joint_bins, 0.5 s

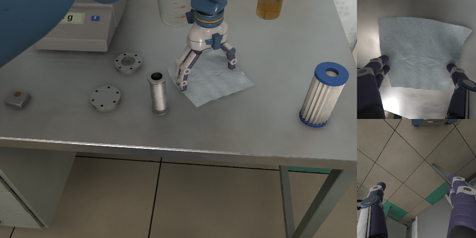R joints 117 0 66 0 -50 -90, 659 -225 92, 0 0 -100, 0 100 0, 126, tips 0 -75 146, 12 74 147, -12 74 147. L joints 99 18 43 -4 -56 151, 663 405 16, -2 1 -100, 97 -22 -2, 121, tips 0 73 144, 12 -65 147, -12 -65 147. Torso joints 783. Camera 252 -32 565, 38 52 -77, 78 -63 -4

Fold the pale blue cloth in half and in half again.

128 128 128 128 128 128 255 128 128 128 128 128 128 128 128 128 128 128 127 128 128 128 196 128 118 130 128 135 130 128 135 130 128
